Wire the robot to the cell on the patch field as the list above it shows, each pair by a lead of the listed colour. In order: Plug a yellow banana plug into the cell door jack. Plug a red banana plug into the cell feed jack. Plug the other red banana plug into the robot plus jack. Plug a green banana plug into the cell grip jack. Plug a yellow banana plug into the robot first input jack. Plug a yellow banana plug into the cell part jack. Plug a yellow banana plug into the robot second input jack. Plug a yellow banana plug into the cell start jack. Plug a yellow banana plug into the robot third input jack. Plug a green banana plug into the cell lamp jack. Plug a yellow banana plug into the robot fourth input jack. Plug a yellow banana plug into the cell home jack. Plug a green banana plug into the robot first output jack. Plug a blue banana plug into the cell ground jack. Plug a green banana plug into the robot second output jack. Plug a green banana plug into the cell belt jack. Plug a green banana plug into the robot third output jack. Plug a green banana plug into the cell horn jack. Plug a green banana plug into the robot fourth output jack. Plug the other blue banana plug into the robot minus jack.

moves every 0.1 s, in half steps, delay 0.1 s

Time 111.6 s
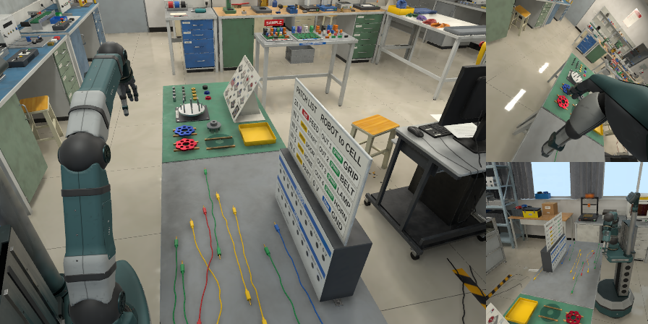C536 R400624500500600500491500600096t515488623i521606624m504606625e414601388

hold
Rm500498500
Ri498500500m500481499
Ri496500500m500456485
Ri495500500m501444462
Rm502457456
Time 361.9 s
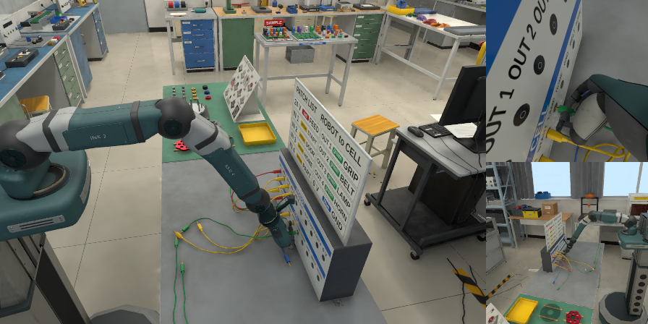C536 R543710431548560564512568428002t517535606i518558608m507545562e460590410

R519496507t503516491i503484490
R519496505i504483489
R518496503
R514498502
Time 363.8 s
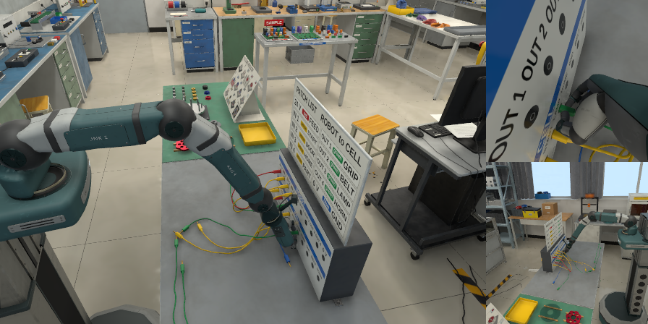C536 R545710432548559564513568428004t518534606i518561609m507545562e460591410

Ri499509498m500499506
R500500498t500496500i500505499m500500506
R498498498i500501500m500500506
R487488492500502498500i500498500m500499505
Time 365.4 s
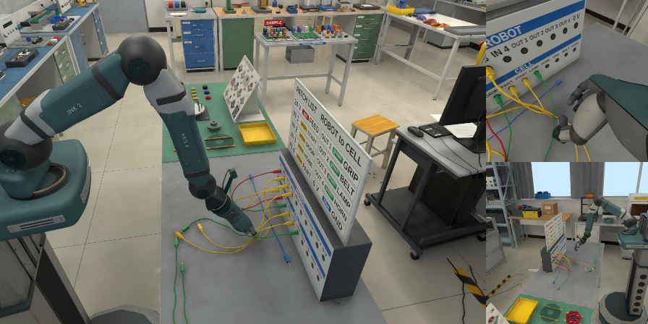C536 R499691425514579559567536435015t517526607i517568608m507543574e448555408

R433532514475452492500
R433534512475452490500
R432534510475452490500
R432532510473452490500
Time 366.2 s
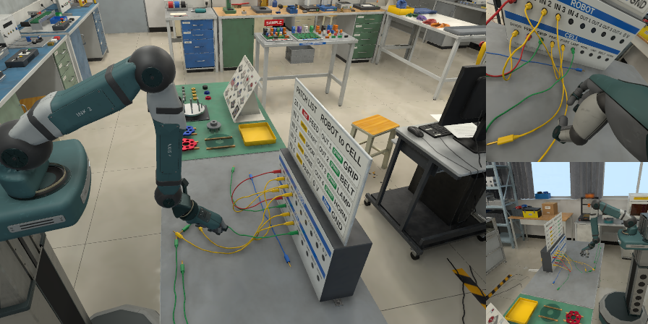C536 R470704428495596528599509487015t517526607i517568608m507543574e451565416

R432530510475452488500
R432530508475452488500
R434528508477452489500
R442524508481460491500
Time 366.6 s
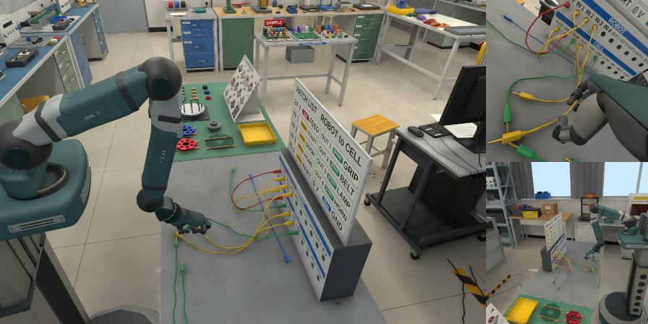C536 R456710428497600509598502520015t517526607i517568608m507543574e453573423

R455518505485470492500
R473510502493482495500
R490504503
hold
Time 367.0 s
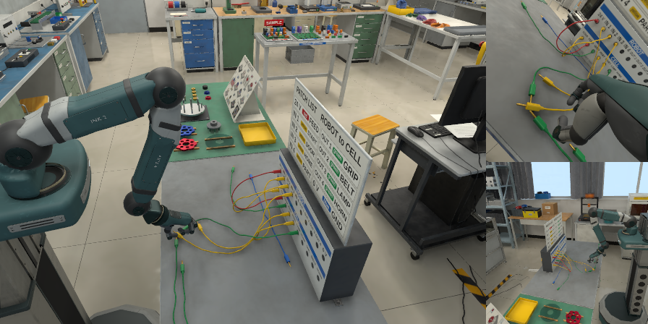C536 R448713429501600500593499538015t517526607i517568608m507543574e453578426

hold
R509512505492488497500
R517522509485476492500t500502499i500498499m500500499
R523530511479466489500t499500500i500499500m499500500
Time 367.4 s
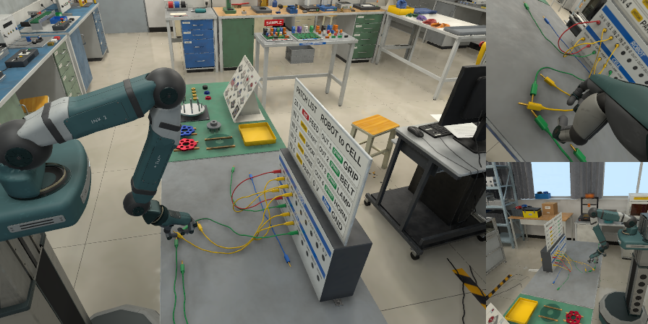C536 R450715429503600497590499543014t517526607i517568608m507543574e453580427

R525532512478464487500t500502499i500498499m500500499
R519538509481472489500t500504499i500496499m500500497
R512542504489482492500t500501500i500500501m500501500
R504540503494490497500i500501501
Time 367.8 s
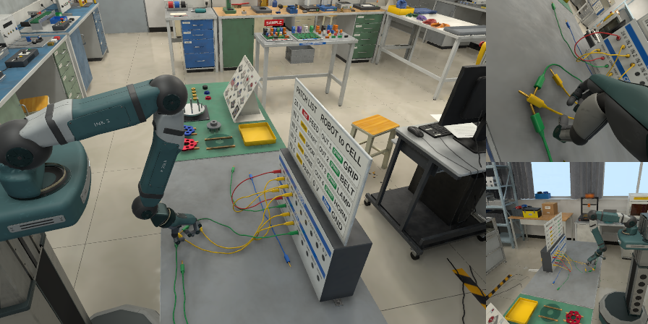C536 R454722431512598485579500561010t517529606i518565607m506543572e453587429

R500532502t500498501m500500502
R500516500
R500506500
hold
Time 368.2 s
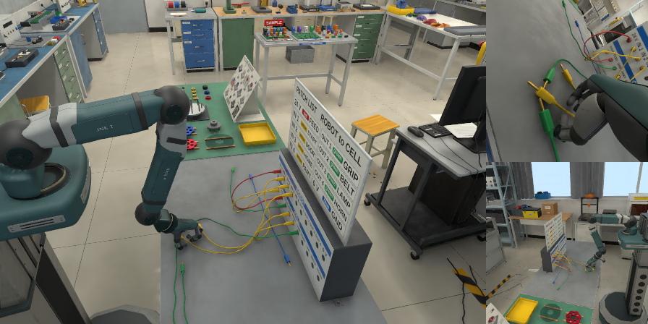C536 R455727431514598484577500564012t517527606i518566607m506543574e454591430

hold
Rt500505500i500496501
R500502498
R502502498
Ri500496501
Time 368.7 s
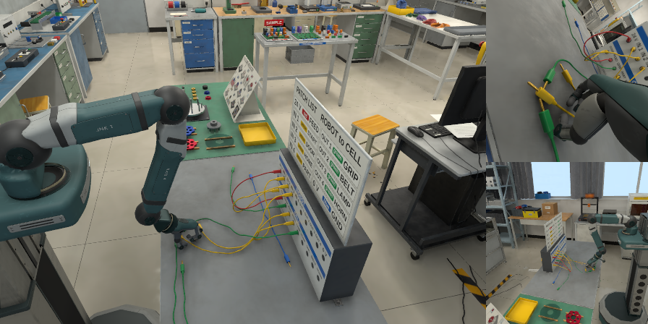C536 R455727431514598484577500564007t517531606i518563607m506543574e454591430

Rt500502500i500496501
Ri500496501
Rt500502500i500496501
Rt500503500i500496501
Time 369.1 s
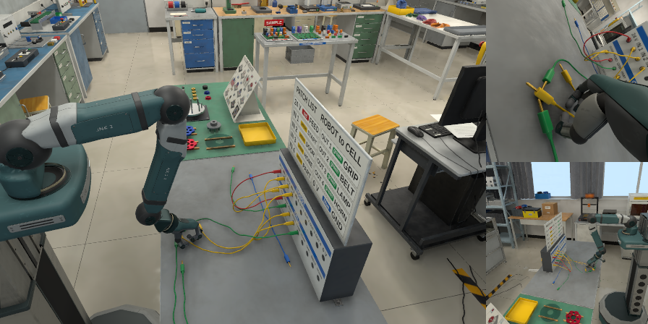C536 R455727431514598484577500564002t517534606i518559607m506543574e454591430

Ri500496501
Rt500503500i500496501
Rt500503500i500496501
Rt500503500i500496500
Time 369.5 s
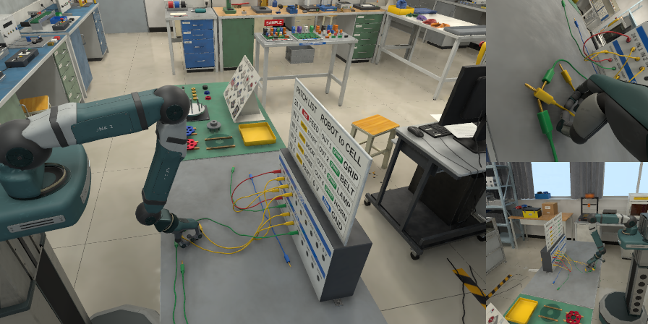C536 R455726431514598484577500564000t517536607i519555608m506543574e454591430

R501504496t500503500i500495500
R514502488496500497500t500504499i501495499
R530498476495502495500t500505499
R543498468493502495500t500503498i500498499
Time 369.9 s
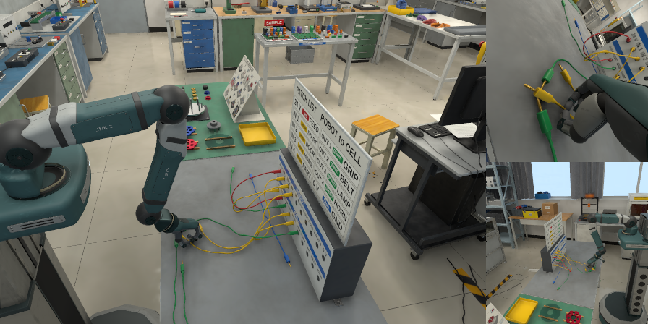C536 R457726430515597482577500564000t518538607i519552608m506543574e455590428

R545498466491502493500t501506496i501495497m500500497
R539502471493500493500t501509495i502492495
R530504478493500495500t500508496i501493496m500500497
R516504486t500505497i499496498m500500497
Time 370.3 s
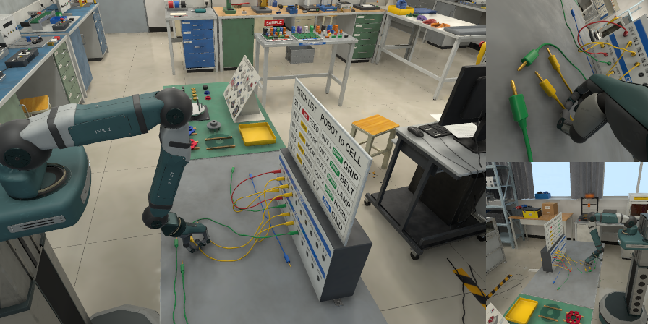C536 R465726424519596478578499563000t519539607i522551607m506543571e457590421

Rm500500497
Rt500506497i501496498m500500497
R500502498i501495498m500500497
hold
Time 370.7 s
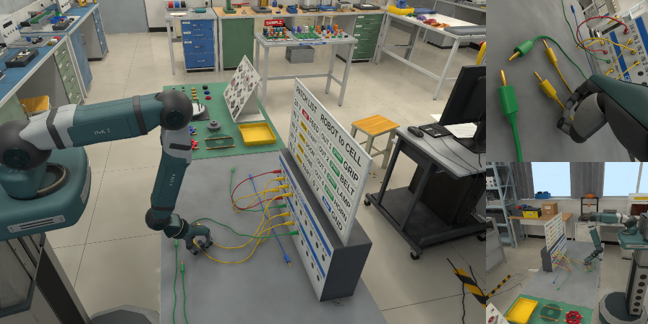C536 R466726423519595476578500563000t518539606i520551607m507543568e457590421

Rt500502499i500500499m500500501
Rt499494500i498510501m500500505
Rt499489501i498515501m500500504
R500502500t500488502i498516501
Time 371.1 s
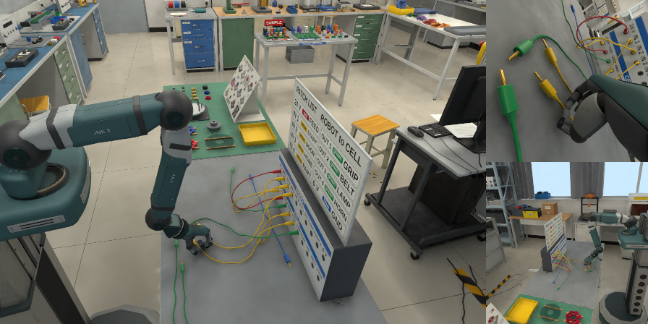C536 R466726423519595476578500563000t518537606i519555607m507543570e457590420

Rt500490502i498513501m500500502
Rt500492501i499509500m500500504
Rt500493500i500502500
Ri500498500
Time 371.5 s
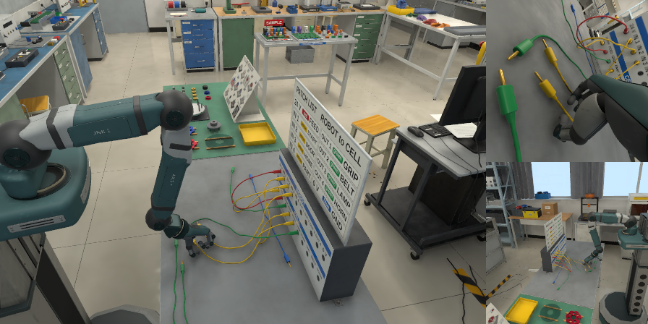C536 R467726423519595476578500563016t517526607i517571607m507543573e457590420

Rt500501500i500498500
R498498500t500507499i500496499m500500498
R496484499t500510498i501495498m500500497
R496466497502502500500t501508498i501495498m500500497
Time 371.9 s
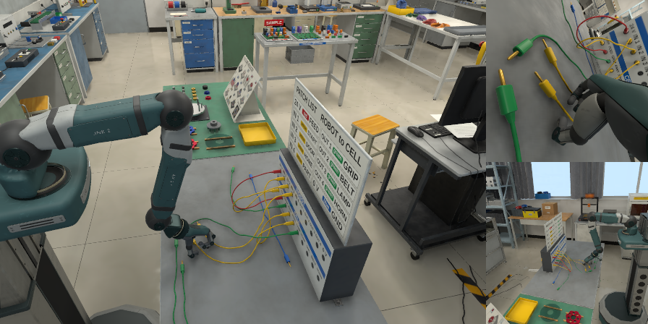C536 R466726423519595476578500563014t517527606i517568607m507543574e457589420

R492452497507510505500m500500497
R487448494511518508500t500495501i500502502m500500502
R485454492513522510500
R487464492513520508500i499503502
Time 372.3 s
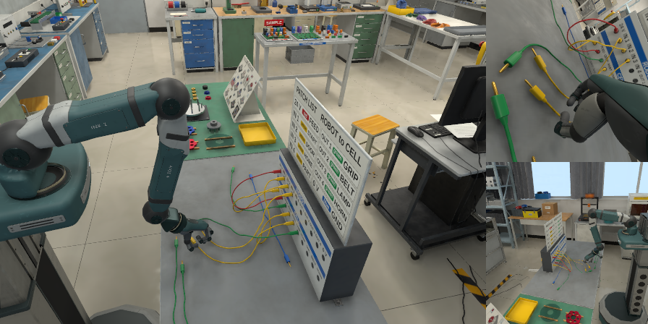C536 R464717422514597480583500556009t518530605i518565607m507543572e455578419

R491480495507512505500
hold
hold
R502500500
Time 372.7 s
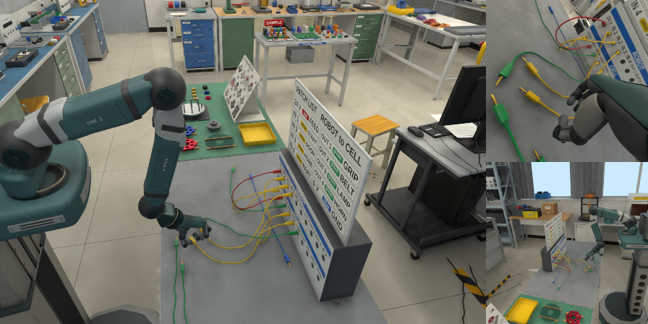C536 R462713421510598483586500550014t518527606i517567608m507543574e455575418

R500502502502502500500i500499500
R494512515511510506500t500502500i501497499m500500499
R486524528519520509500t499500500i500499500m500500501
R481534536523522511500t500501500
R480538538521520509500
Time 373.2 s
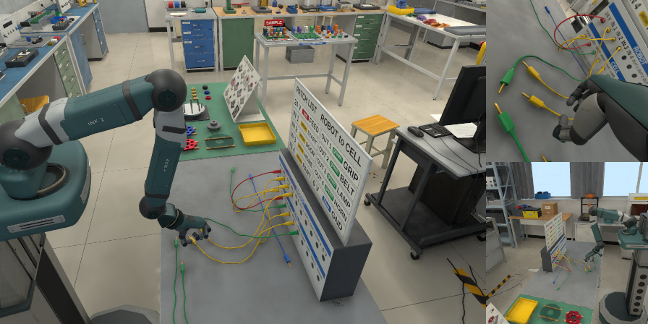C536 R460716425505600492591499542012t517527606i518566607m507543574e455579422

R483538532517514507500
R486534526511508506500
R491530519506502503500
R496526514502498500500
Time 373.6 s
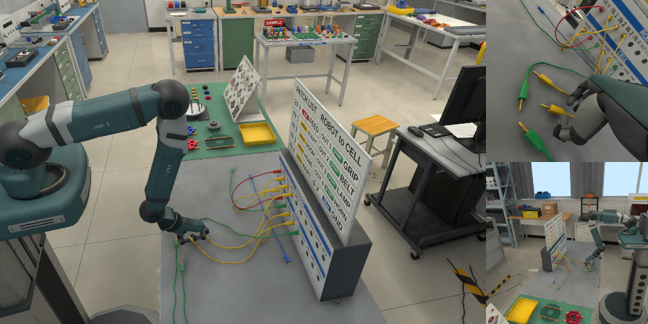C536 R457724432499600502594500534012t518528606i517566608m507543575e455587427

R499518506
hold
hold
hold
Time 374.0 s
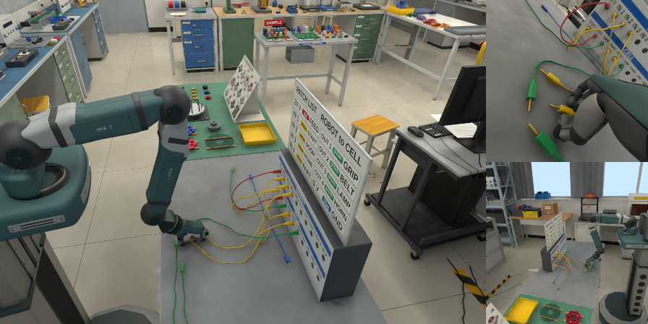C536 R457727433499600502594500535012t518528606i517566608m507543575e455590428

Rt500504500i500495500
hold
R500498500i501495500
Rt500503500i500497500
Ri500498500
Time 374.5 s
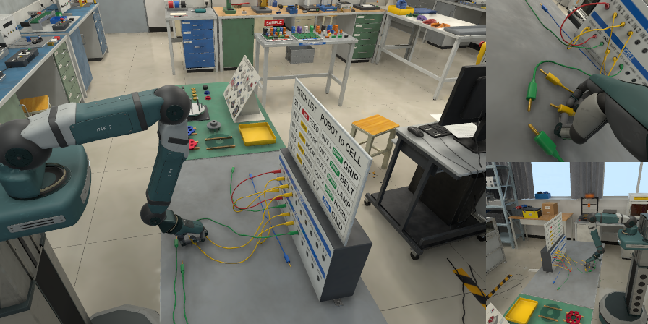C536 R457727433499600502594500535006t518531606i518561608m507543575e455589428

Rt500499500i500499500
Rt500500499i500497499m500500499
Rt500504498i501494497m500500497
Rt501507497i502493496
